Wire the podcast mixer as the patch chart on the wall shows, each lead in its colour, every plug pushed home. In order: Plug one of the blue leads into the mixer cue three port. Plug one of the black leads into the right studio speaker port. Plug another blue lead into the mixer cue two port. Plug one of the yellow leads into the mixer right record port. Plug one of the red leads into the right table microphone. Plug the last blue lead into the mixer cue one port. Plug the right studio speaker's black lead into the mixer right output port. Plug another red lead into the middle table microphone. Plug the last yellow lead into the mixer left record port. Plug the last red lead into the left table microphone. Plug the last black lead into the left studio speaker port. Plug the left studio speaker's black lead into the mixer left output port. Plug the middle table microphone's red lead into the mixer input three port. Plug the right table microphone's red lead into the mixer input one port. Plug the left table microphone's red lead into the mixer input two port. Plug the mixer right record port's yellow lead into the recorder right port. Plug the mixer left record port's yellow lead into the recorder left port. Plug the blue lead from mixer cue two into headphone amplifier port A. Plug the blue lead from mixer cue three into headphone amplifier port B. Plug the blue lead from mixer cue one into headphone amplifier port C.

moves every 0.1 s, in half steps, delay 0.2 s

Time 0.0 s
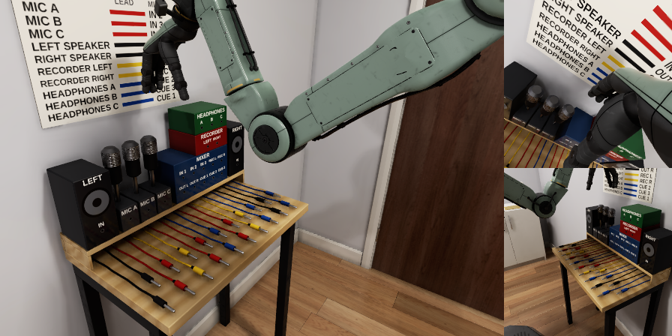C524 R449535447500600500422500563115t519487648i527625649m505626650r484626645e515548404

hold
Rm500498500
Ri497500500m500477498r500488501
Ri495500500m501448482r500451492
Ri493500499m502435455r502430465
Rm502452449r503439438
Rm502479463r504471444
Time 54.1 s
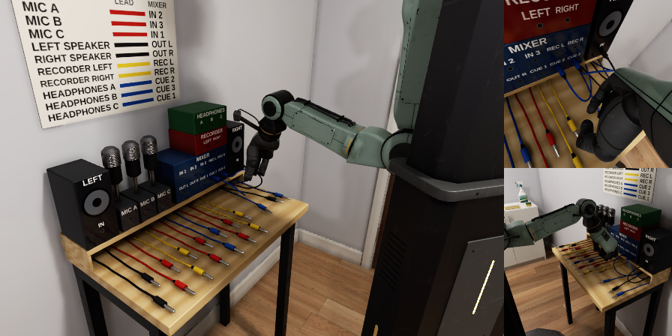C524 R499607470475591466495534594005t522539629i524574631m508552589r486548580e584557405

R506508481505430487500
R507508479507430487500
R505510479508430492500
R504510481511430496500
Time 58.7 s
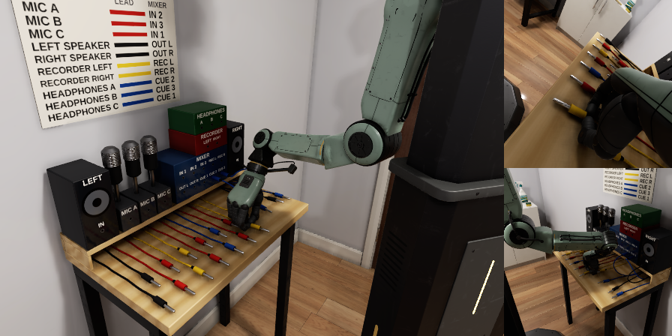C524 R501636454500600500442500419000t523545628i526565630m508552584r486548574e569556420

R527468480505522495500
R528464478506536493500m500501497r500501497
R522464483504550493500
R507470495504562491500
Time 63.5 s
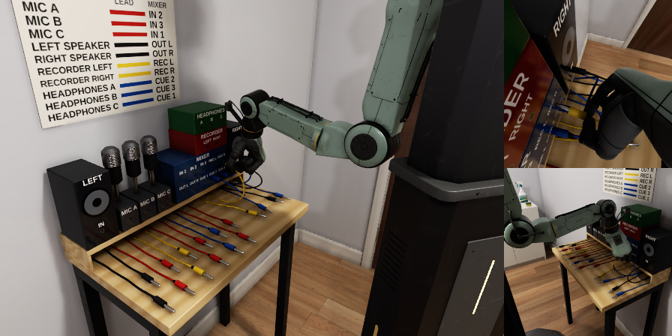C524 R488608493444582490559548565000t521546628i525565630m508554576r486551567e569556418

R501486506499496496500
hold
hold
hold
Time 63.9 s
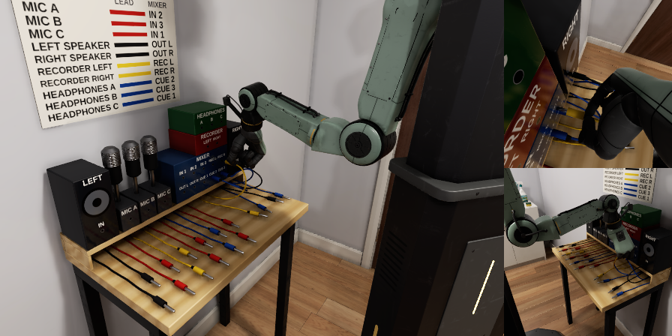C524 R489605494448584488559546567000t522546628i525565630m508554576r486551567e567556420

R495498503504500501500
R491498504506502501500
R486498507508504502500
R483498511509504504500
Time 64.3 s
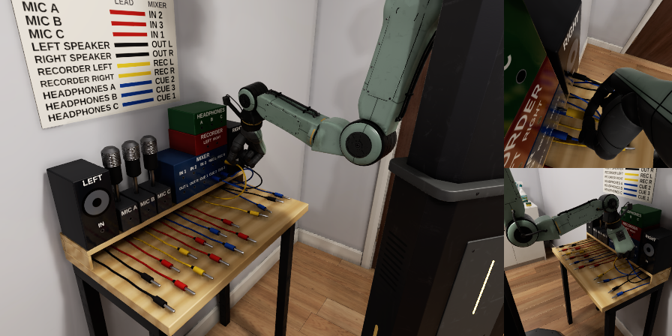C524 R488604494448585489559545567000t522546628i525565630m508554576r486551567e567556420

R479498512509504504500
R478498514509502504500
R476496517507502506500
R476496517505502505500
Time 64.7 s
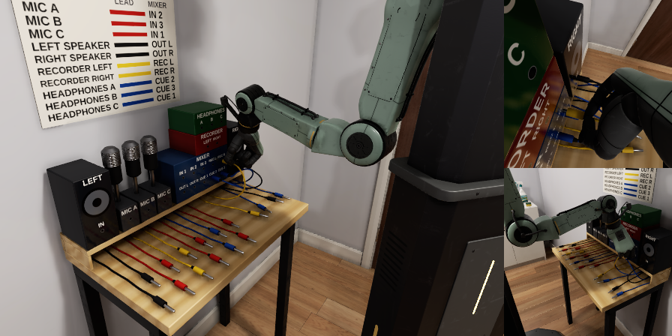C524 R486605496446584496560542568000t522546628i525566630m508554576r486551567e567556420

R478496515503502505500
R478494517
R478494517503500503500
hold
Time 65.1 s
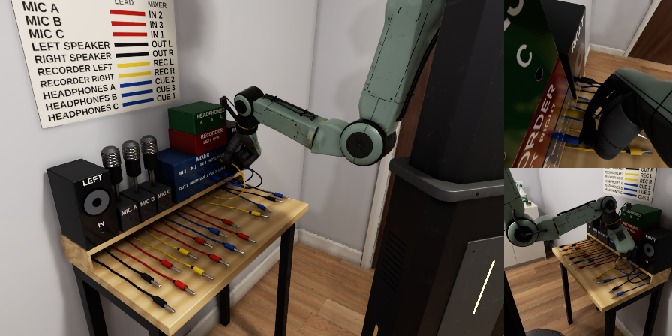C524 R484605497444583499560542568000t521546627i525566630m508554576r486551567e566556420

R476494517
hold
R478494517t502508497r500501500
R480494516t502505498i501495498m500500503r500500503
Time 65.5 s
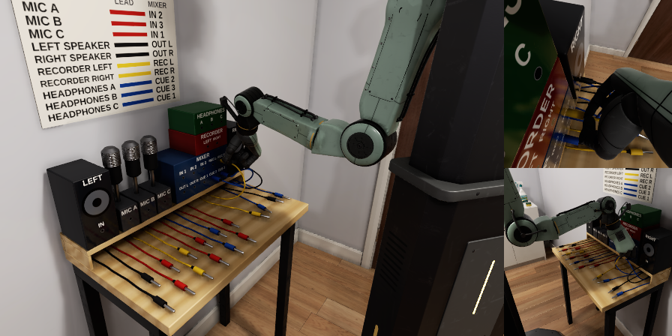C524 R484605497444583500561542568000t521546627i525566630m508554576r486551567e566556420

R483494512t501498500i499502500m500499507r500497507
R488494509t501494501i499507501m500499512r500499509
R495494505t501493502i499507501m500499510r500499507
R502498498t501493502i499506501r500499506
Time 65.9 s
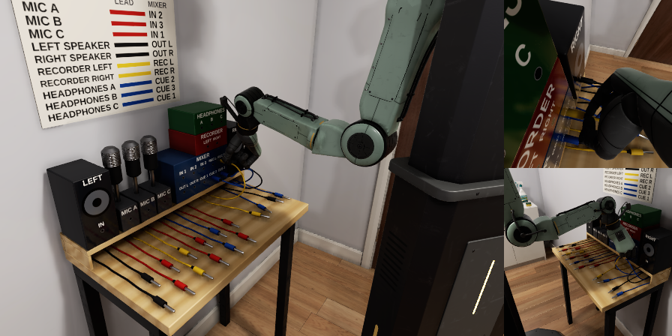C524 R484605497443582500560542568000t522546627i525567630m508553580r486549572e567556420

R510500492t502495502i500502500m500500503
R517496489t500499500
R520490492r500500501
R522484493
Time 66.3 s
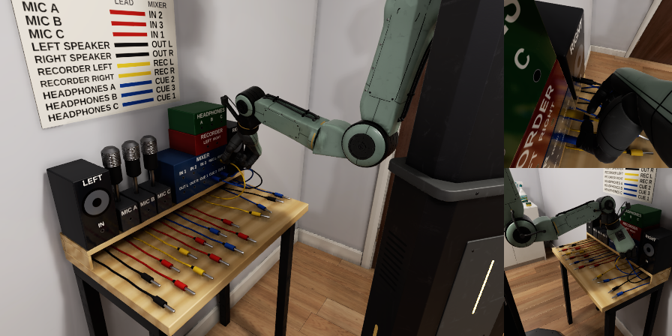C524 R485604496443582500560542568006t522538629i524574631m508552589r486548579e568556419

R527480490498498500500t500501500
R535476483498488498500
R541474474497476497500
R543478463495462495500
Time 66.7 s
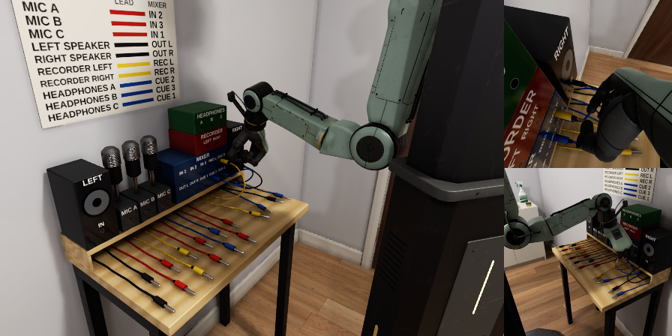C524 R491600494443582498559542569005t522539629i524574631m508552589r486548580e571557416

R541482454496448491500
R533490452496438489500
R523500454497434487500
R512508458501432488500
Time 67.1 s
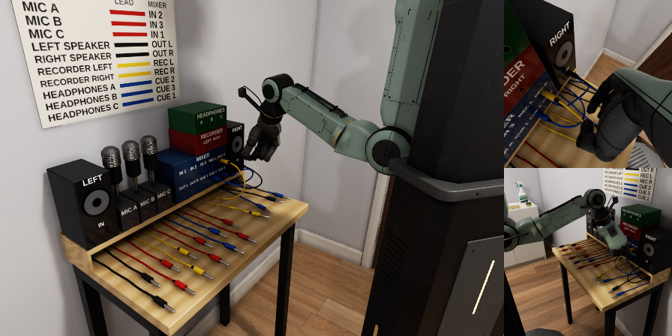C524 R500596484452585479535541584005t522539629i524574631m508552589r486548580e578557410

R505516460503430486500
R501518461503428486500
R499516461505428489500
R496516462507428489500
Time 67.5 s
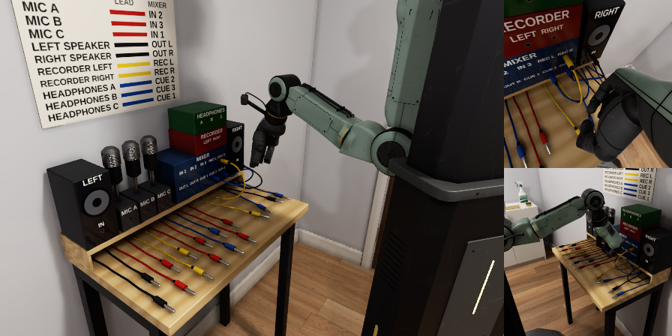C524 R504598474478589460492539592005t522539629i524574631m508552589r486548580e580557408

R497518460509428490500
R497518460510430492500
R497518458512430494500
R492520461513430499500
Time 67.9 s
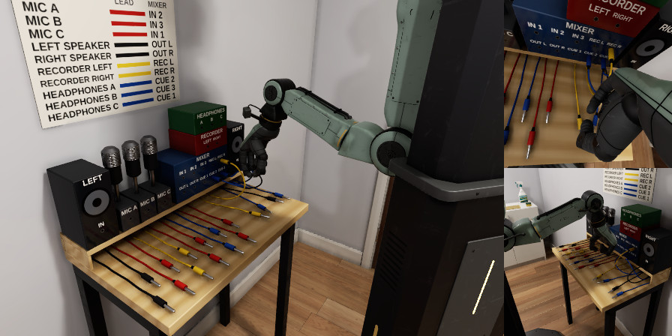C524 R504602465508592462447536577005t522539629i524574631m508552589r486548580e580557408

R488524464512430503500
R483528465511430507500
R481532465509430512500
R481534467507430516500
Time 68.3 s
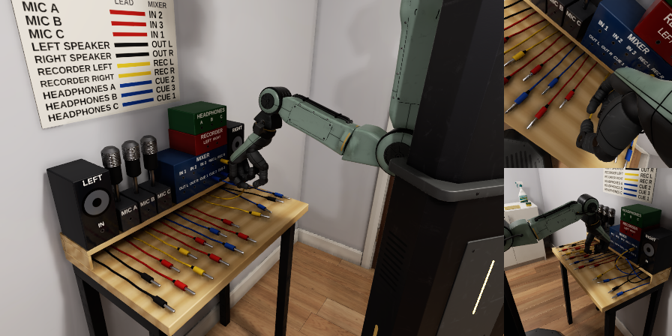C524 R503607458525595481414531541005t522539629i524574631m508552589r486548580e582557407

R480534469504430517500
R480534469502430519500
R480534471500432518500
R479536477496432518500
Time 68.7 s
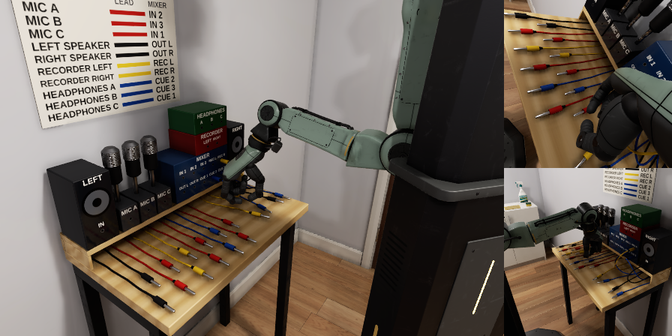C524 R499615451520598499402520490005t522539629i524574631m508552589r486548580e584557406

R478538481494432517500
R477538484493438515500
R480536487491446510500
R485526493492462508500
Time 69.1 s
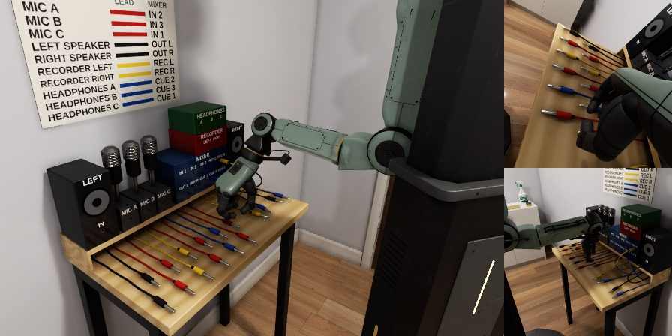C524 R493623446506600504419507442005t522539629i524574631m508552589r486548580e579557410

R490518498495476505500
R498510500496488501500
R500502500
R500500500500500500500
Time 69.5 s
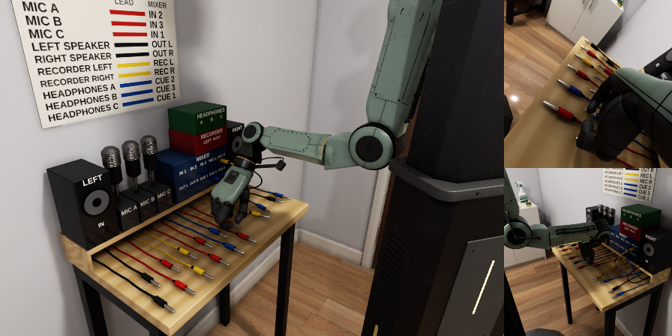C524 R490629444500600500437501422005t522539629i524574631m508552589r486548580e571557416

R500500500
hold
R505506497500498500500
R510514494500494500500
R512524491500492500500
R510530490500494500500
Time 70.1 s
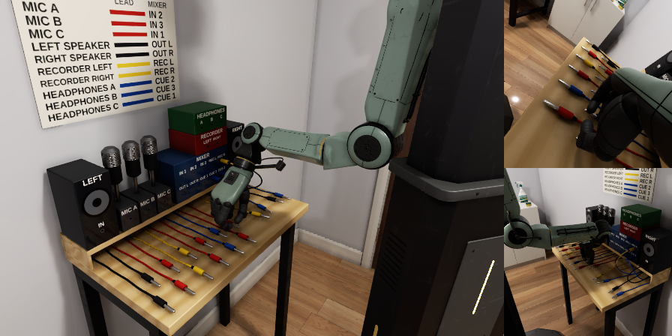C524 R490629444500600500438500422005t522539629i524574631m508552589r486548580e570557417

R507526495500496500500
R502518498
R500510500
hold
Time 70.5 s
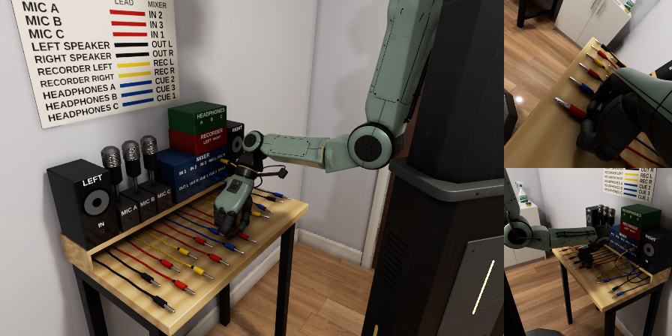C524 R493635442500600500442500419005t522539629i524574631m508552589r486548580e570557417

hold
Rt500502500i500497500
Rt500504500i500495500
Rt500504500
Rt500504500i501496501
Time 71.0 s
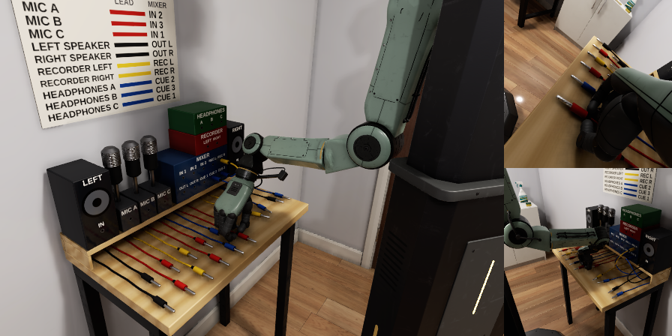C524 R493636442500600500442500419004t522540629i524573630m508552589r486548580e570556417

Rt500503500i501496501
Rt500503500i501496501
Rt500500499i500499499
Rt500504497i500497497m500500498r500500498
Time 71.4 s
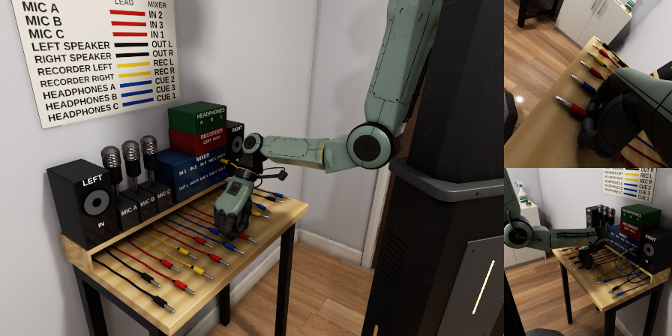C524 R493636442500600500442500419000t522544629i525568631m508552589r486548580e570556417

Rt501509495i501491495m500499496r500500496
Rt501510495i501490495
Rm500500496r500500496
R502496500m500500496r500500497
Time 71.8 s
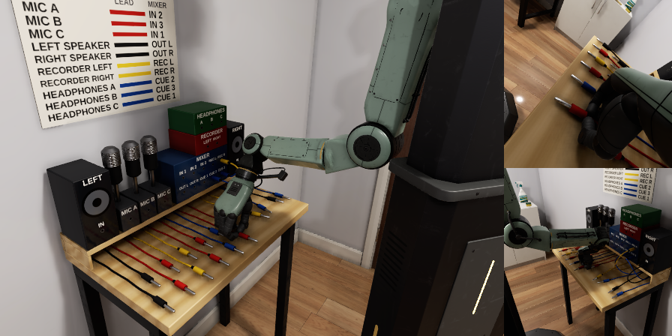C524 R493636442500600500442500419000t522545628i525566630m508552588r486548578e570556417

R505492497500502500500m500500496r500500497
R510484490500506498500m500500496r500501497
R519474478503516497500m500500496r500501497
R521468470505528497500
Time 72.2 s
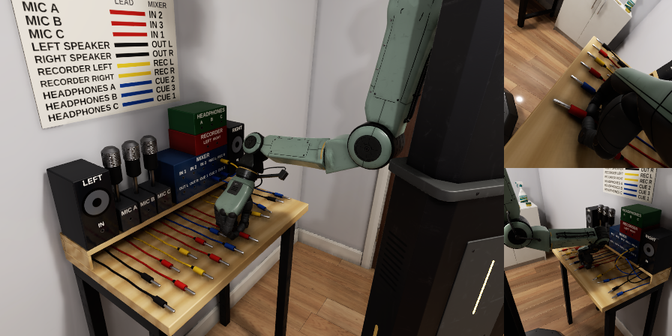C524 R493636442500600500441500419000t522545628i525565630m508552583r486548574e571557417

R518464467505544495500m500501497r500501497
R506466473504552491500
R489476483502556490500
R477484493502556492500m500501498r500501498
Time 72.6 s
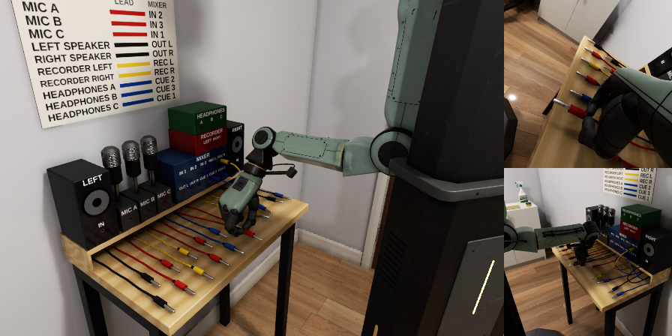C524 R497629436504600503425505434000t522545628i525565630m508552578r486549570e582557407

R474486496500554492500
R472486498499554494500
R472488498499554494500
R472488498497554493500
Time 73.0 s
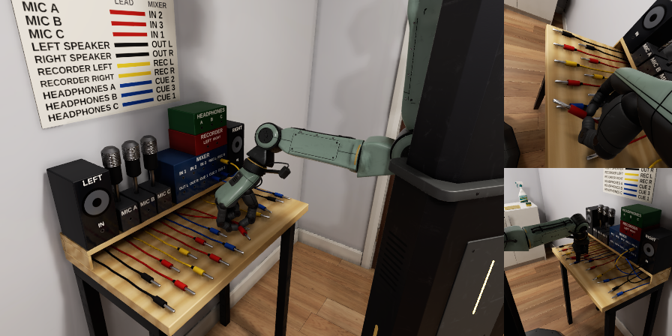C524 R494624434513599500405512471000t522545628i525565630m508553576r486551568e588556405

R471488500495552493500
R471490502495552493500
R471488502495554495500
R471488500495556495500
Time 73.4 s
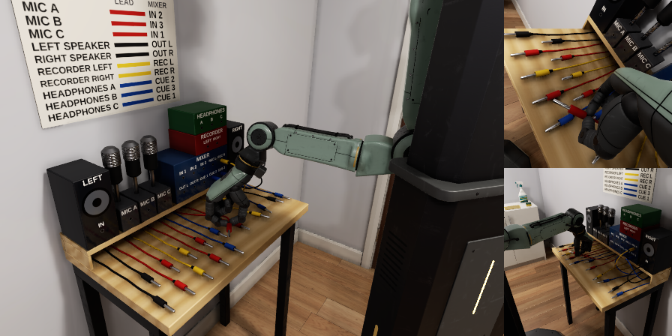C524 R488622433517598492402518511000t522545628i525565630m508554576r486551567e588556407

R471488500493558496500
R469488499490560498500
R467490501488564497500
R465490502486566499500
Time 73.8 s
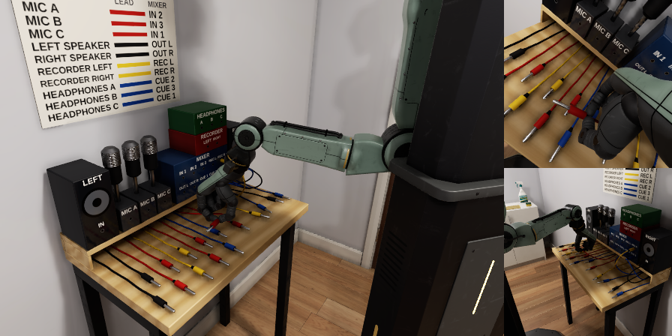C524 R481619433515597480416523550000t522545628i525565630m508554576r486551567e583557409

R467490503485566503500
R469490503485568505500
R467490503486570507500
R467492503488570508500
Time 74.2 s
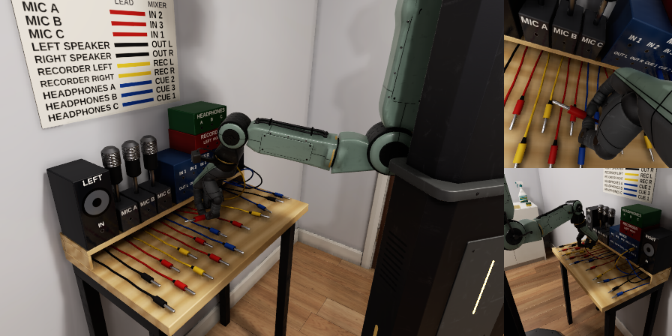C524 R473617433501594466450530581000t522545628i525565630m508554576r486551567e575557411

R469494503488568509500
R472498504489568512500
R474502504489568512500
R480508508491566514500
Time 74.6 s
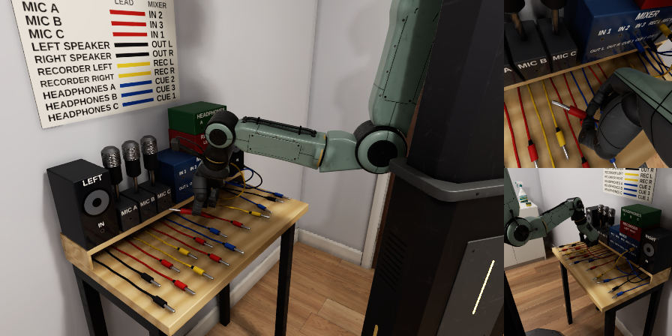C524 R465615433476589462496538592000t522545628i525565630m508554576r486551567e569557412

R481514510493564515500
R481522510494560515500
R482526508499552514500
R482528506504542511500
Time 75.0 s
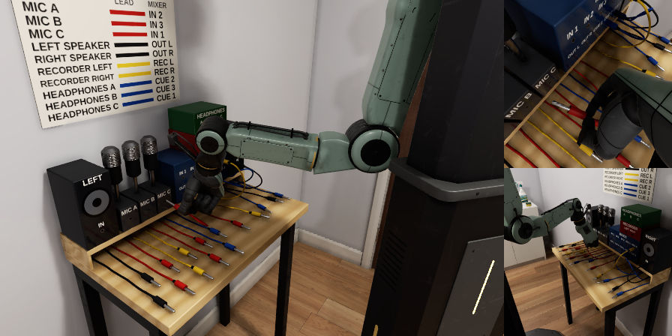C524 R459616435450583475536546581000t522545628i525565630m508554576r486551567e565556412

R483526504505530507500
R489520502503520505500
R494512501503512503500
hold
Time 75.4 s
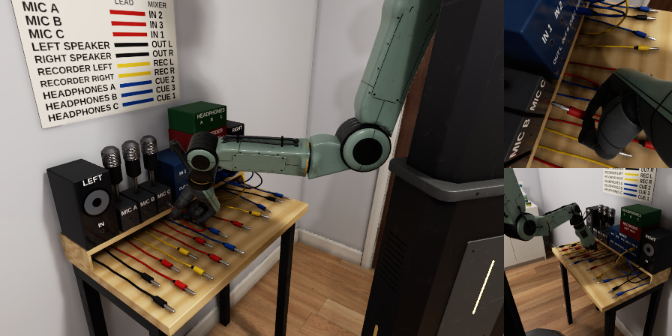C524 R454622438438578495556549566000t522545628i525565630m508554576r486551567e560555412

R500500500
hold
hold
R497502503
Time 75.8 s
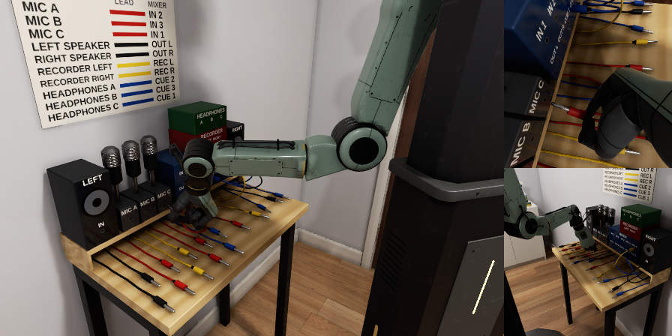C524 R453624438437577499559549564000t522545628i525565630m508554576r486551567e558555412

R494502507
R491502510
R490502510
R490500508
R492500508
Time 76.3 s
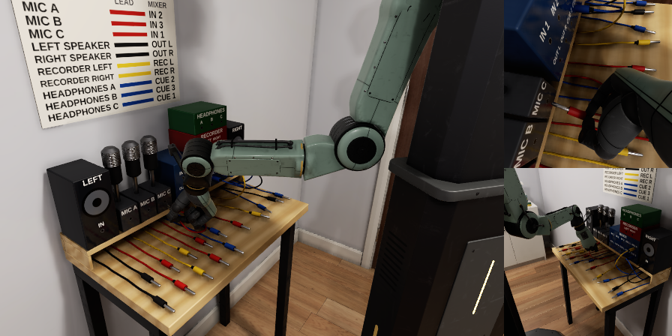C524 R452624439437577499559549564000t522545628i525565630m508554576r486551567e557555412

R494500507
R494496507498500500500
R499490506497498495500
R501482506497494493500
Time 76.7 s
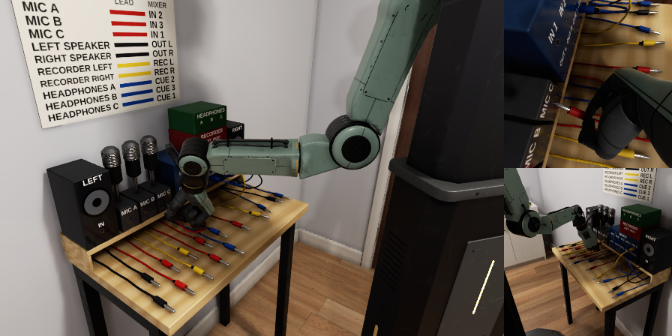C524 R450624441437577499559549564000t522545628i525565630m508554576r486551567e555554412

R502478509495492493500
R502476509496492491500
R502474509496492491500
R501474506496492491500
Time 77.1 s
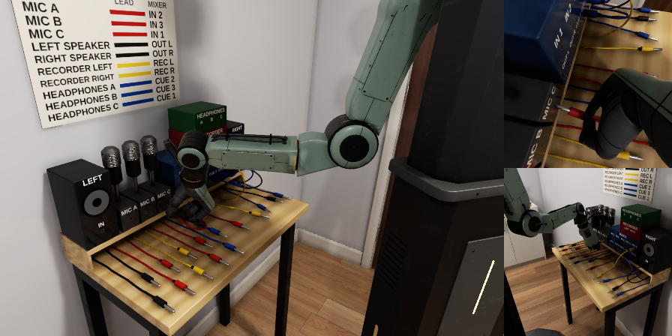C524 R451622442440580495559548565000t521546628i525565630m508554576r486551567e554554413

R499478506495492493500
R499486504497494493500
R502492502
hold
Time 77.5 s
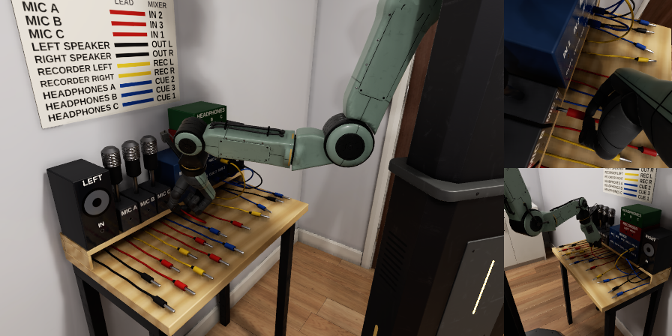C524 R452617443446584489559547566000t522546628i525565630m508554576r486551567e553554414

hold
Rt501506497i501494497r500501500
Rt501504499i501496499m500501500
R498500502
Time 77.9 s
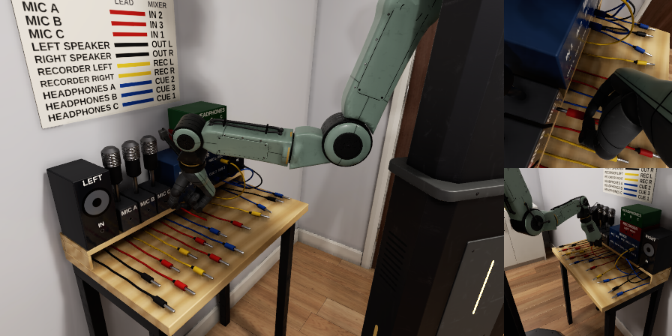C524 R453616443448585488559546567000t522546628i525565630m508554576r486551567e552554414

R493500503504502501500i501496498
R488498506508504502500t501505498i501495498
R482498508509504504500t501506497i501494497
R479498510509504504500t501507496i501493496
